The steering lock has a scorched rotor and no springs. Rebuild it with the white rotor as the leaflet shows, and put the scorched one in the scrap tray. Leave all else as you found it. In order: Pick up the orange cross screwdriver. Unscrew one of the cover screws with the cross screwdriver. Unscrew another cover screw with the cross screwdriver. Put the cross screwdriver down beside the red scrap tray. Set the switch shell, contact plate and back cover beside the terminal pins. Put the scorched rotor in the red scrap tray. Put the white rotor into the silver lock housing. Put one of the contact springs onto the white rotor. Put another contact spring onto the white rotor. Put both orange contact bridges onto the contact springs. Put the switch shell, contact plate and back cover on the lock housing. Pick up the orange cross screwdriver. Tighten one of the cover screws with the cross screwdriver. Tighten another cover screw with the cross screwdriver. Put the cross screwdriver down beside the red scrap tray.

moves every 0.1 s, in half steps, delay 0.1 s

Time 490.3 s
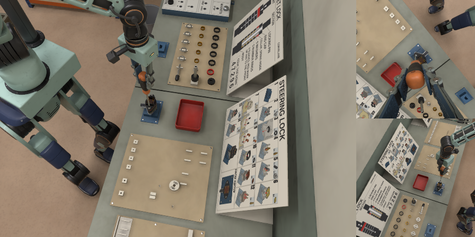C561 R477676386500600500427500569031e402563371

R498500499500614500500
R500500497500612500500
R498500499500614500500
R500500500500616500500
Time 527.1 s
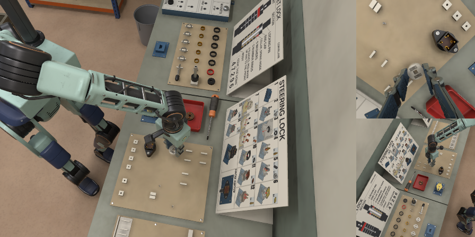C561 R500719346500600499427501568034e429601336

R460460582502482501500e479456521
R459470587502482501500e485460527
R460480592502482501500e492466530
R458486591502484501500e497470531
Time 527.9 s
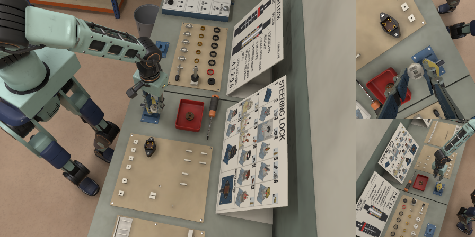C561 R482710384500600500411500546034e424584350

R476532548502490501500e524508518
R490530521502496501500e520512507
R498518506e511510499
hold
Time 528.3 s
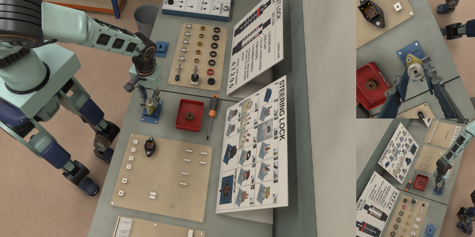C561 R478716393500600500408500540034e429585354

hold
hold
R501508498
R501516498
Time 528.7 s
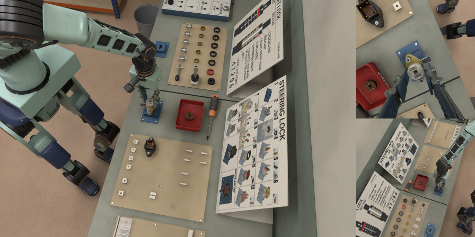C561 R478717393500600500408500540034e430585354

R501518498
R501514498
R500508500
hold
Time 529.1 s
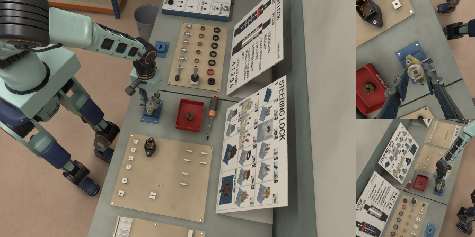C561 R478720393500600500408500540034e432587354

hold
R500500500500500500515
R500500500500500500512
hold
hold
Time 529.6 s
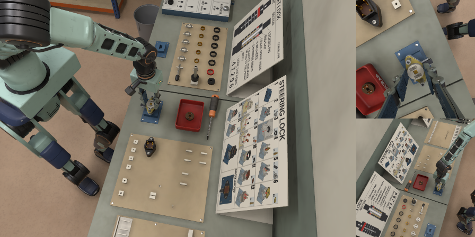C561 R478720393500600500408500540041e432587354

R500498500
R500486500
R500474500
R500470500
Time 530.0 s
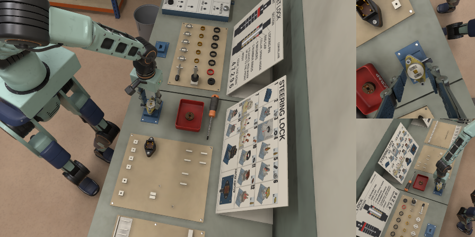C561 R478719393500600500408500540046e431586354

R500474500
R500486500
hold
hold
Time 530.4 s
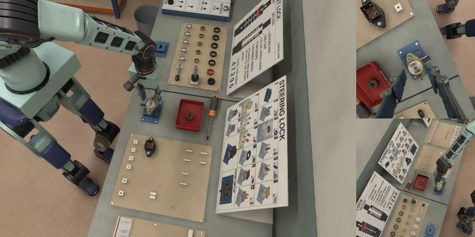C561 R478714393500600500408500540046e428583354

R503484481500498500474
R506470460500494500500
R509470428500492500500
R512480407500490500500
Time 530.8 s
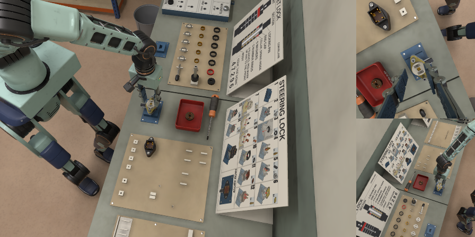C561 R479711389500600500407500538035e425582352

R514490396500490500500e462516446
R515498394500490500500
R515504394500490500500
R514510393500490500500
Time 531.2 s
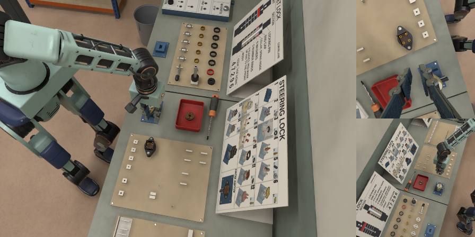C561 R482708367500600500405500531020e417585341

R514516393498490499500
R515522394498490499500
R514528396498490499500
R514534398498490499500e494550458
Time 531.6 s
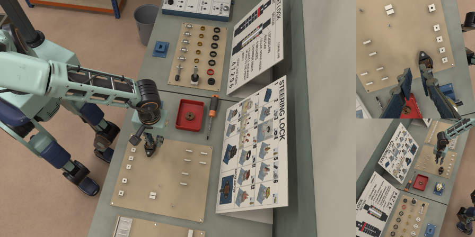C561 R485711343500600501403500523020e413593331

R515542404497490500500e500556460
R511548414497492500500
R508548438498492499500
R506540463
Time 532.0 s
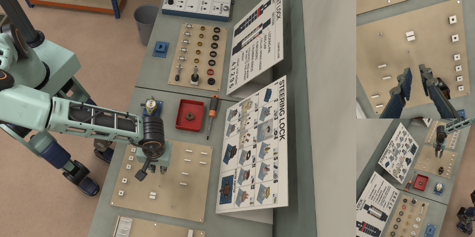C561 R488720322499600501401499516020e413605323

R503524484498498499500
R503508497
hold
hold
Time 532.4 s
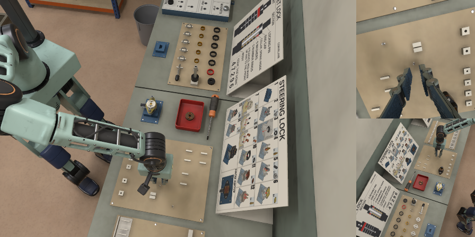C561 R488726317500600501401500514020e414610321

R499506492498500499495
R499514486
R499520486500500500500
R499522492
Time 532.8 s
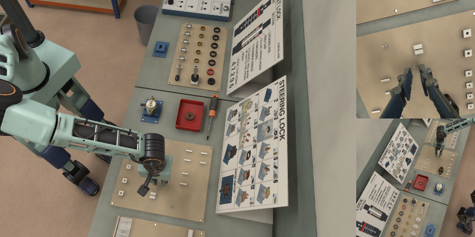C561 R488727316500600500401500514016e414610320

R500520497
R500514500
R500506500
hold
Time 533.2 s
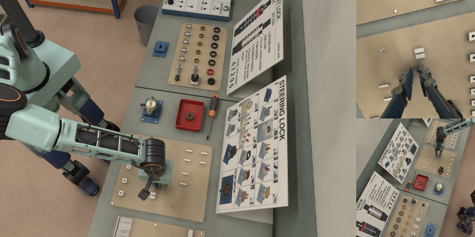C561 R488731315500600500401500513015e415613320

R500500500
R500500500500500500485
hold
hold
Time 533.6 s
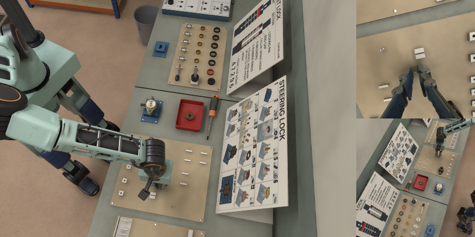C561 R488731315500600500401500513011e415613320

hold
hold
hold
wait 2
R499480504
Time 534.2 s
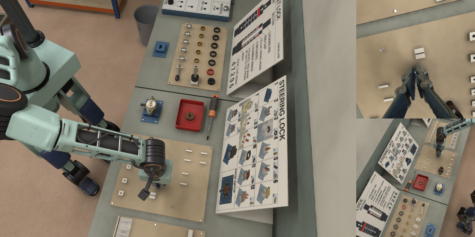C561 R488731315500600500401500513004e415613320

R498458514
R496442539
R492438564e489448522
R489442586e492446527
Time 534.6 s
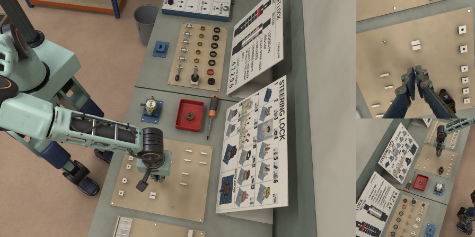C561 R488722320501600500401501514004e413607322

R487454597e498450533
R489464604e504454535
R489472607e511460536
R488478606e515464537
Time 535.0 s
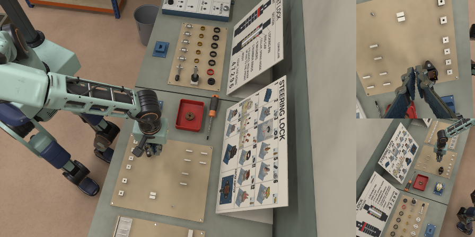C561 R485712342501600499401501513004e412595329

R486484610e517470539
R488490609e521476540
R488494609e526480541
R486500610e533484542
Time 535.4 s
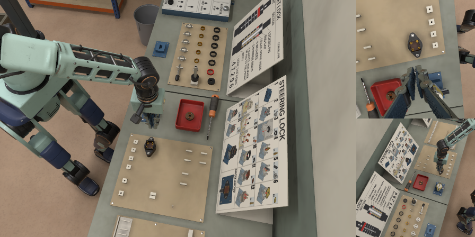C561 R482709366500600499401501514004e416587338

R485506609e537488543
R489516601e543496542
R488524593e545504539
R492528562
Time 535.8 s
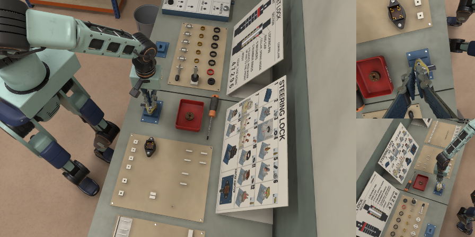C561 R479711389500600499401500513004e424585348

R495530530
R499518510
hold
R500500500
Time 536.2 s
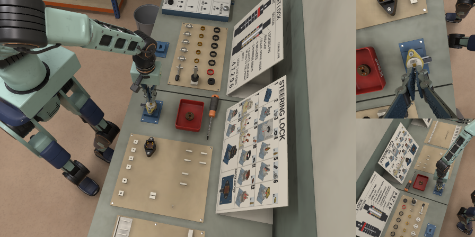C561 R479716395500600500401500514004e430587352

hold
R500502500
R500506500
R500512500
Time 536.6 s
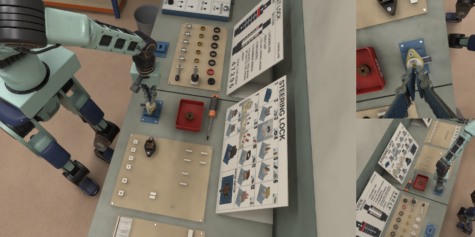C561 R479716395500600500401500513004e430587352

R501514498
R501512498
hold
R500502500
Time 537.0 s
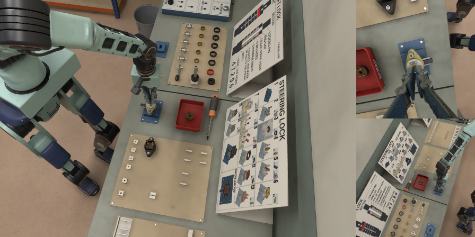C561 R479719395500600500401500513004e432588352

hold
hold
R500500500500500500514
R500500500500500500507
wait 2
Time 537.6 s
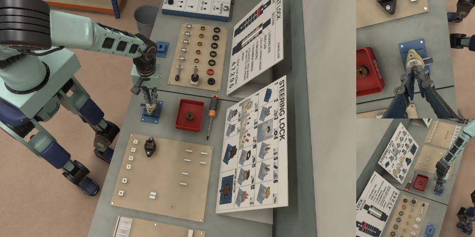C561 R479719395500600500401500513013e432588352

R500494500500500500511
R500480500
R500468500
R498466499
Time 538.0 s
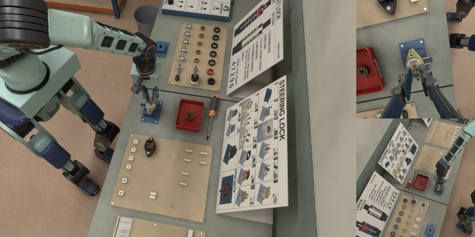C561 R479717395500600500401500513024e431587352

R500476500
R500490500
hold
hold
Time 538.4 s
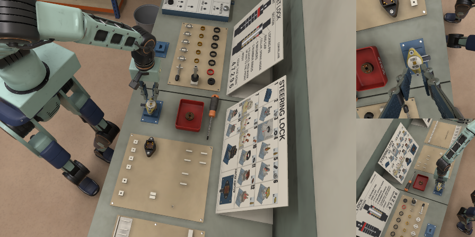C561 R479712395501600500401501513024e428584352

R504486483500500500496
R509474460
R515474431
R521480409e466512454
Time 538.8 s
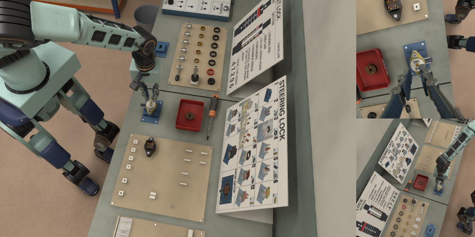C561 R479709391501600500401501514020e425583351

R524488399
R523494398
R524500396
R524504396
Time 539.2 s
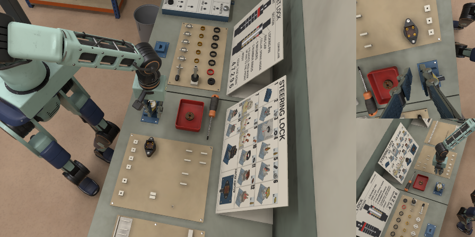C561 R484706370500600500401500513020e418586341

R522508395
R521512396
R524514396
R523516398e499544465
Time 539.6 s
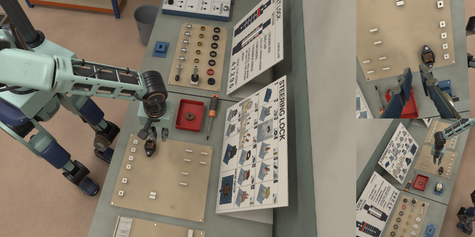C561 R489707347500600501401500513020e415593333

R524520399
R523524401
R523530401
R521534402
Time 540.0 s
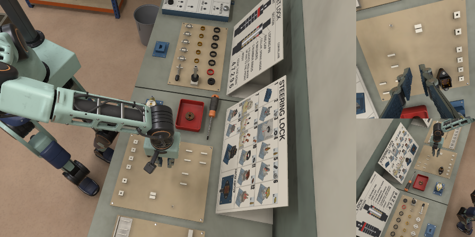C561 R494711325500600501401500513020e416603325

R521542409
R520548416
R514548438
R510538464497500500500
